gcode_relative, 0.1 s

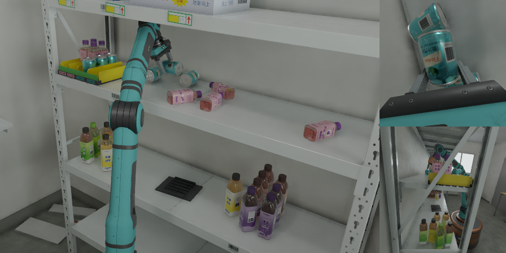R 734 131 581, 26 -32 -91, -93 18 -32, 66. Base. Camera -874 -625 1043, 85 33 -40, 38 -92 5

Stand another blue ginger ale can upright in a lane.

G91 G1 X-0.6 Y-1.8 Z7.1 A-0.2 B-3.2 C-3.4 S55.7
